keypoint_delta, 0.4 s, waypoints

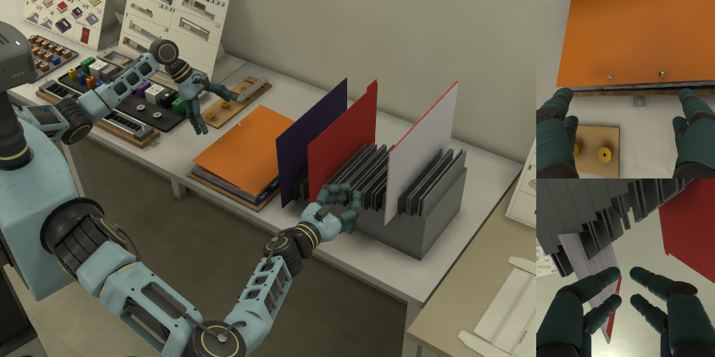R 104 1015 1047, 64 4 76, -74 -25 63, 10, tips 19 -13 131, 19 13 131, -19 13 131, -19 -13 131. L -220 1115 1509, 53 84 -15, -60 24 -76, 112, tips 19 66 131, 19 -66 131, -19 -66 131, -19 66 131. Base. Camera 1211, -5 67 74, 100 7 0

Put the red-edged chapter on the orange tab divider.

R564480454494483506491498505i500500500m500500500r500500500 L500500500m500500500 B500500500
